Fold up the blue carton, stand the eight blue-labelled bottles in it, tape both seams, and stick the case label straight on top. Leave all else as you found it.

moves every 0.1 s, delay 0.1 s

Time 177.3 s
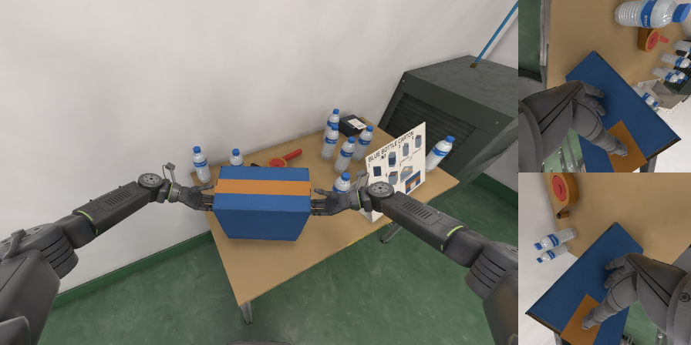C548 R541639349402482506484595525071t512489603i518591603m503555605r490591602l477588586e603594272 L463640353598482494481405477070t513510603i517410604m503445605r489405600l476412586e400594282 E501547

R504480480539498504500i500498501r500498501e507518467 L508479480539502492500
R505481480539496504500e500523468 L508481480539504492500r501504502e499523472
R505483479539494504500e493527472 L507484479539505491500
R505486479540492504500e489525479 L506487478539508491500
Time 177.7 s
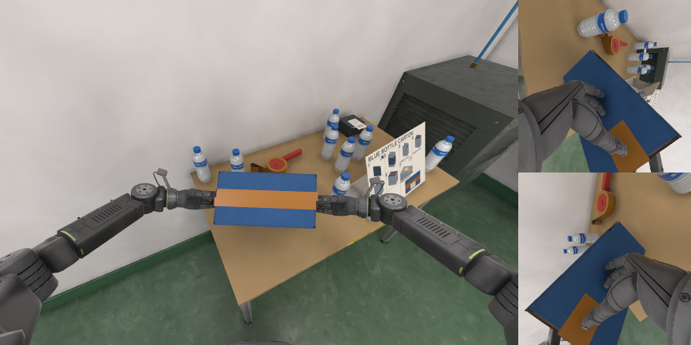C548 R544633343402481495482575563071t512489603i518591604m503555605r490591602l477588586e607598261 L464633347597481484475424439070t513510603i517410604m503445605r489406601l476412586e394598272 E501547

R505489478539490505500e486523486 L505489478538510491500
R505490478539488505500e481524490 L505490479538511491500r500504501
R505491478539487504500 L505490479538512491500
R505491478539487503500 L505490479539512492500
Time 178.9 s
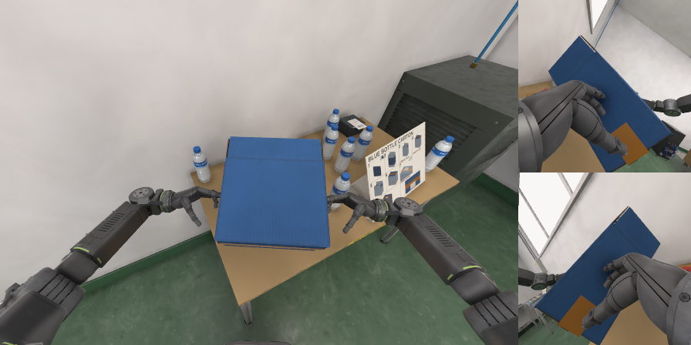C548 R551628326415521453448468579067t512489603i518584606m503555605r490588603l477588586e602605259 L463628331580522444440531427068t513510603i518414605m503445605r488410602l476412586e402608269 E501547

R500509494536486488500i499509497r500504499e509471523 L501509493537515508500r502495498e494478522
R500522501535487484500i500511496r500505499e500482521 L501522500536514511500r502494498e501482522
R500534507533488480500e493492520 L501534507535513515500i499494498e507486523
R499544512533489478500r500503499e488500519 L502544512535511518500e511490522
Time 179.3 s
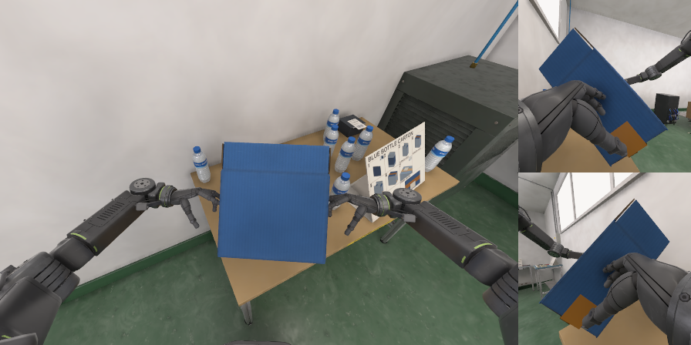C548 R553632325426551456433448553067t513489603i518583606m503555605r489588603l477588586e606595266 L462632330569551449427551454068t513510603i518415606m503445605r488412602l476412586e400602275 E501547

R499548514532490477500e487503516 L502548514535510520500e512494518
R499550515533491477500r500503499e488504512 L502550514535509520500e512498513
R499550514532492476500r500503499 L502549513534509520500
R499547513530492478500i500512496 L501547512532509519500r501494498
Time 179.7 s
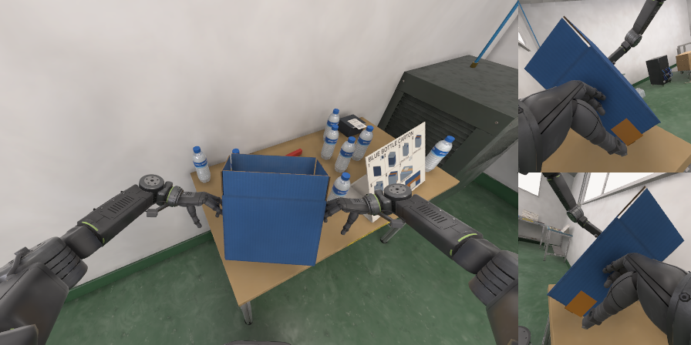C548 R554648330446580473416453528066t513489603i518582607m503555605r489586603l477588586e603596270 L461648335551580468414547481067t513511603i517417606m503445605r489413602l476412586e403600280 E501547

R499543512527493480500 L501544511529508517500
R499535509520495486500 L501536508522506512500
R499528505513497491500 L502529505514504508500i500494498r500494498
R499523502i500509497 L502523501i500495498
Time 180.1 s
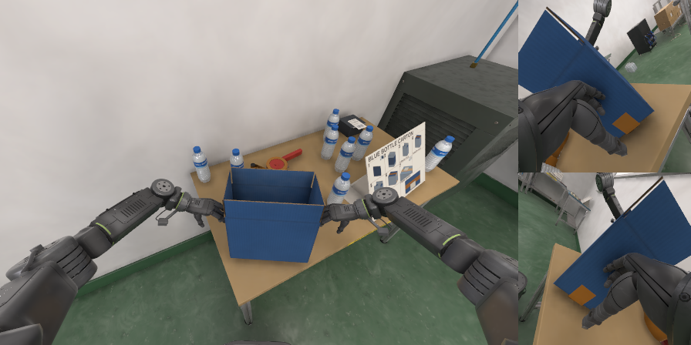C548 R555664335467594496406467508067t513489603i518584606m503555605r489586603l477588586e600598272 L460664340533594493406533502068t513511603i517415606m503445605r490413602l476412586e406602281 E501547

R498520500 L502520499i500496499
R498514499 L502514498r500493499
R497507499501500499500r500502500
Li501497499
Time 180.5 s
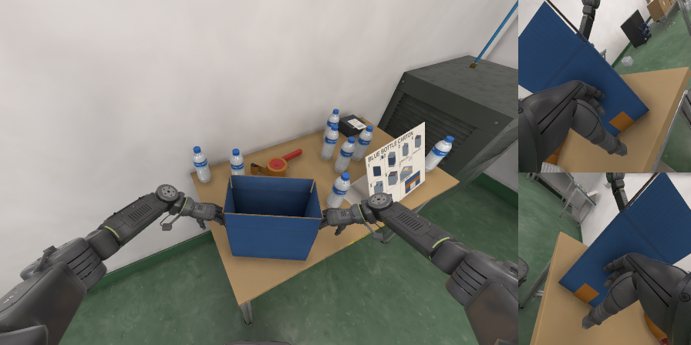C548 R556671336470595501405470506068t513489603i518585606m503555605r489588603l477588586e597601273 L460671341530595498405530505068t513511603i517414605m503445605r490412602l476412586e410604282 E501547

hold
Lr499494498
R497501500 Li501498499
hold
Lr499493498
R502501499t500510501i500496500m500512500r500497499l500496502 L498500500t500488502i500507501m500488500r500503499l501504502
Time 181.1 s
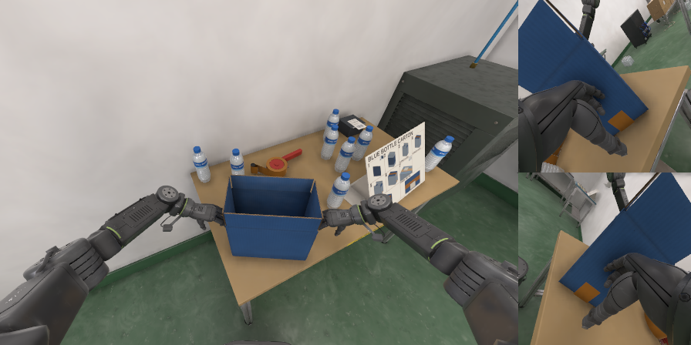C548 R556671336470595502405470506068t513489603i518585606m503555605r490588603l477588586e597601273 L460672341530595498405530505068t513511603i517414605m503445605r490413603l476412586e410604282 E501547

R510500499t500516501i500490500r500491499l500492504 L489500500t500483502i500513501r500509499l501508504
R517494499t500515501i500489500r500490499l500492504 L482493500t500484501i500514501r500510499l500508504
R521481498t500512500i500490500r500489500l500494503 L479481500t500488500i500511500r500512500l500507503
R519466497t500505500i500491500r500488500l500493502e522481494 L480466499t500498500i500499500m500501500r500512500l500509502e475483496
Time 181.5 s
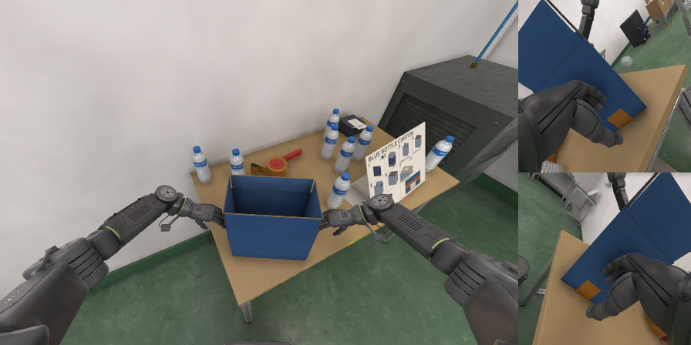C548 R558671336470595502405470506055t513503604i518576606m503566605r490579602l477581589e597601272 L458671341530595498405530505053t513496605i518426606m503434605r490421602l477419589e409604281 E501547

R516452497t500504500i500496500r500495500l500489502e528474492 L484452499t501486499i500505500m500504499l500510501
R513442498t500504500i500496500r500495500l500493501 L486443499t500497500i500503500m500499500r500502500l500506501
R512438498t500504500i500499500m500499500l500496500 L488438499i500502499m500498500r500501500l500503500
R511436498t501513498i500494499m500496499 L489436499i500502499r500501500
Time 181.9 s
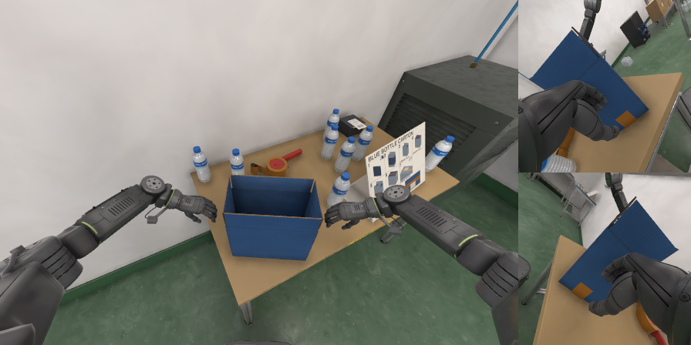C548 R564658335471596502404471506045t513510605i518569606m503567605r490570602l477570592e606593269 L452658341529596499404529505039t513485604i518432606m503436605r490432602l477430592e400598279 E501547

R509436498t500502500i500498500m500499500 L490436499
R505435499t500497500i500501500m500502500 L494435499
R501435499i500502500e514473496 L498436499500499500500e484474500
R489441500499506499500 L510440498499493501500e485475499
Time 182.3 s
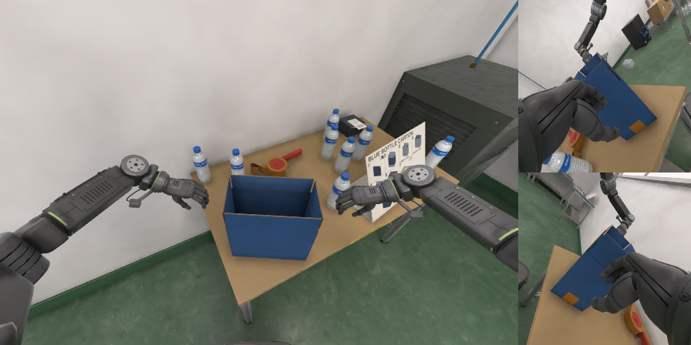C548 R567637335471596502404471506038t513515604i518566605m503565605r490568602l477569592e614584265 L449637342529596499404529506042t513488605i518433605m503433605r490433602l477431592e392589277 E501547

R471451501498515498500 L528450496499484503500
R453466503497526495500 L547463494498474505500
R439481505497534494500 L562478492498467506500
R430492505497538493500 L570488492498463506500
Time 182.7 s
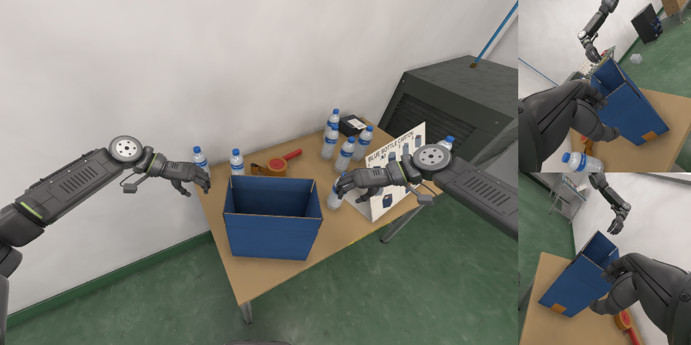C548 R560620336475597504405475519042t513512604i518566605m503567605r490568602l477569592e618576263 L456620341525597501404525491042t513488605i518433605m503433605r490433602l477431592e387582276 E501547

R426497506498539494500 L574493492498461505500
R429497506499536496500 L570493493499463504500
R437497505500532497500 L562494494500468503500
R454497504501524498500 L545494495501476502500
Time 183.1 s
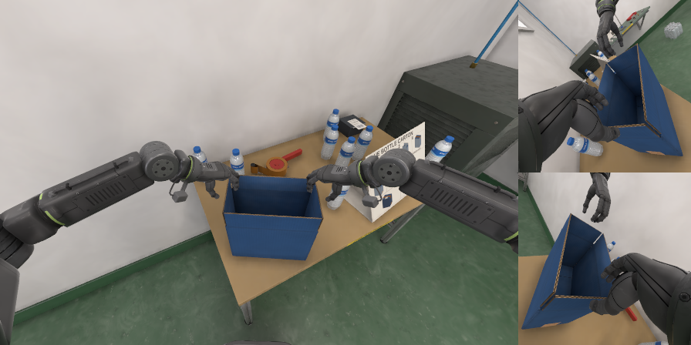C548 R538619339487599507420485558042t513512604i518567605m503567605r490567602l477569592e615576269 L478617339514599506414515451042t513488605i518433605m503433605r490433602l477431592e391581282 E501547

R473497502 L526496497
hold
R496499499
L501500498500499500500
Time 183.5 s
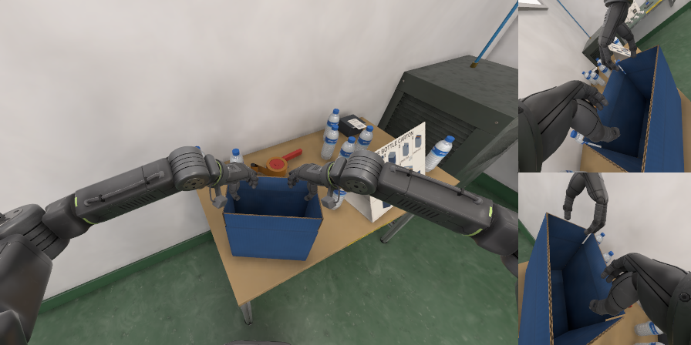C548 R527618340490599510433486573042t513512604i518567605m503567605r490567602l477569592e609579276 L489616338511599509426514434042t513488605i518433605m503433605r490433602l477431592e399585288 E501547

hold
hold
hold
hold
hold
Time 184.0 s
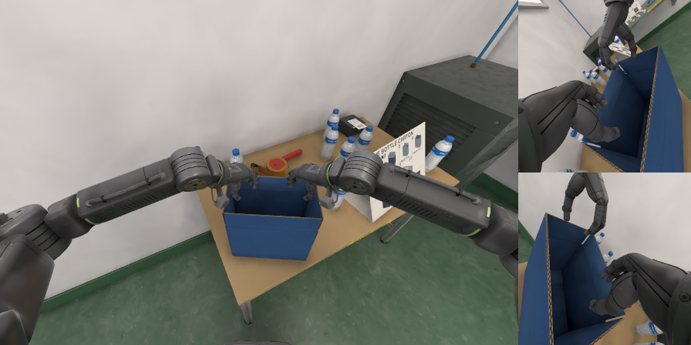C548 R527618340490599510434486573042t513512604i518567605m503567605r490567602l477569592e608580276 L489616338511599509426514434042t513488605i518433605m503433605r490433602l477431592e399585288 E501547

R501497501500499499500t500494500i500506500m500505500r500505500l500506500 L487503506500497500500t500506500i500494500m500494500r500494500l500494500
R502495505500498499500t500489500i500511500m500511500r500511500l500510499 L473507514500493499500t500511500i500488500m500489500r500489500l500489499
R503493509500496498500t500488500i500512500m500511500r500512500l500509498 L454512523499488499500t500512500i500488500m500489500r500489500l500490498
R504492512500495498500l500505498 L441516530499484498500i500493500m500493500r500493500e476493479
R505491514500494498500i500503500m500503500 L432518535499481498500e476492478
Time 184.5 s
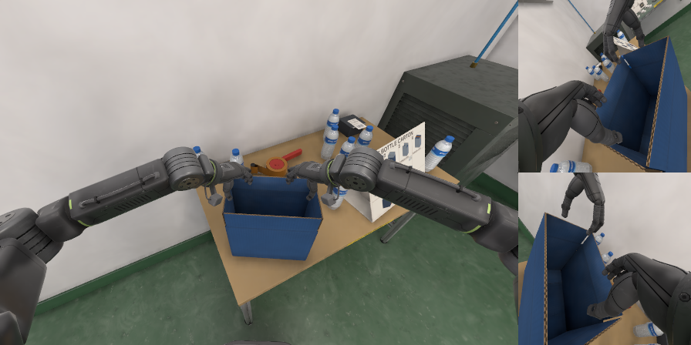C548 R527617341491599510432487572061t513502604i518577605m503576605r490577602l477578591e608579277 L482618342511599509431514429062t513498605i518423605m503424605r490423602l477421590e396585285 E501547

R506490516500493498500t500499500l500502499 L428520537499480498500e479492480
R506489516500493498500 L426520537499480498500
R506489516500493498500 L426520538499480498500
R506489515500493498500 L426520538499479498500
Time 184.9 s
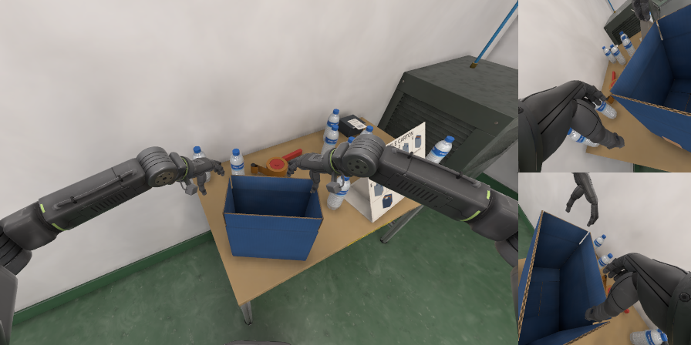C548 R529614347493599509426489567068t513499604i518580605m503579605r490580602l477579590e607576280 L460625354511599510448514416068t513501605i518420605m503421605r490420602l477419590e389582278 E501547

R506489515500493497500 L426520538500479498500
R507489515500493497500 L426520538500479498500
R506489516500493498500 L426520538499480499500
R506490515500493498500 L429519537499480499500
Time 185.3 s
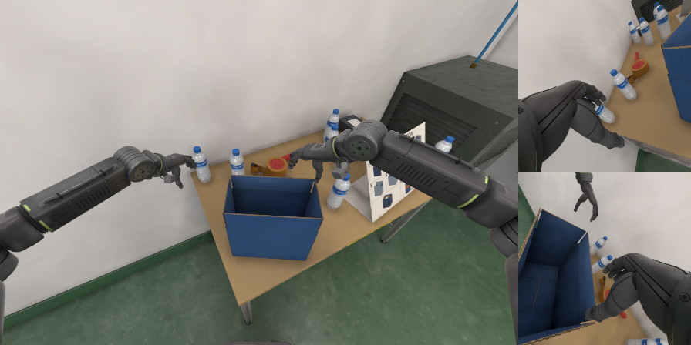C548 R531611352495600508421491561068t513499604i518580605m503579605r490580602l477579590e605574283 L436631367512599511469514406068t513502605i518420605m503421605r490420602l477419590e387582275 E501547

R506490514500493498500e492491511 L434518534499481499500
R505492512500494498500 L444515528500484499500
R504493509 L457511522500487499500
R503495505500498499500 L473506513
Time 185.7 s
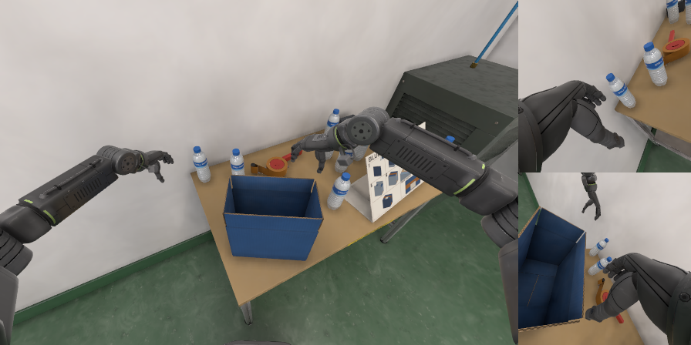C548 R533608357497600507416493554068t513499604i518580605m503579605r490580602l477579590e603572286 L413638379512599512490513401068t513502605i518420605m503421605r490420602l477419590e390584279 E501547

hold
hold
hold
hold
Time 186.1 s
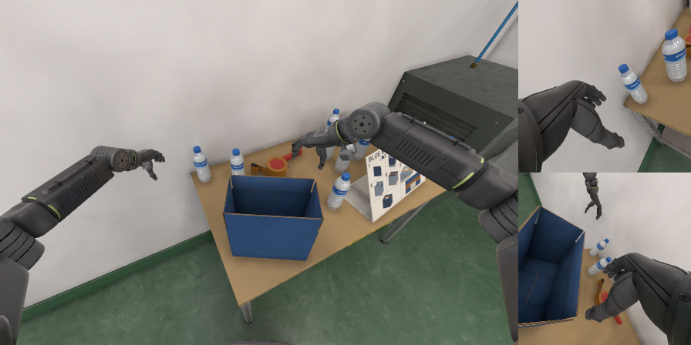C548 R534607359497600507415494552068t513499604i518580605m503579605r490580602l477579590e602571287 L406640383511599513497513401068t513502605i518420605m503421605r490420602l477419590e392584281 E501547

hold
hold
L501499499
L502499500
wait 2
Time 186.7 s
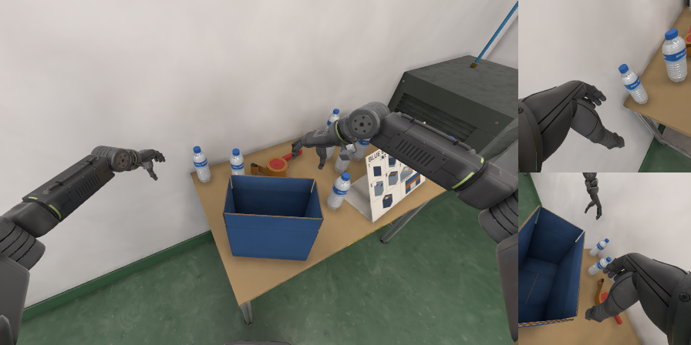C548 R534607359497600507415494553068t513499604i518580605m503579605r490580602l477579590e602571287 L406640383511599513497513401068t513502605i518420605m503421605r490420602l477419590e392584281 E501547

hold
hold
B501497499
B502489497
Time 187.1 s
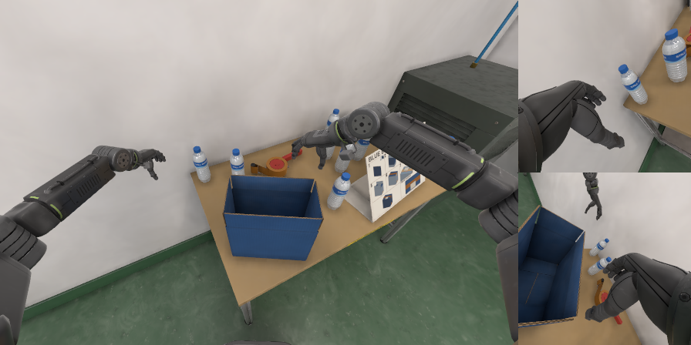C548 R534607359497600507415494553068t513499604i518580605m503579605r490580602l477579590e602571287 L407640383511599513497513401068t513502605i518420605m503421605r490420602l477419590e393584281 E501547

B504477494
B506465490
B508455487
B510447485
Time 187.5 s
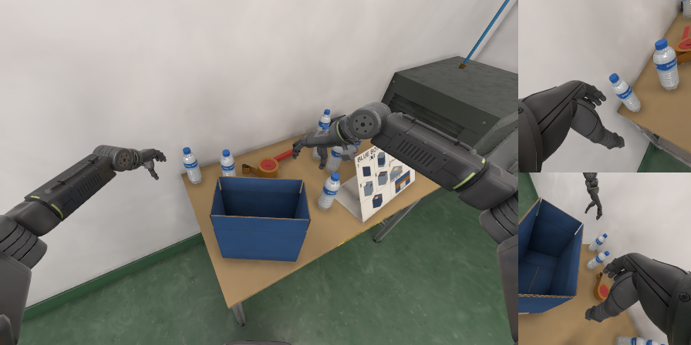C548 R535607359498600507415494553068t513499604i518580605m503579605r490580602l477579590e602571287 L408640383512598513497513401068t513502605i518420605m503421605r490420602l477419590e392584281 E501547

B511440484
B511436483
B511435482
B511436482
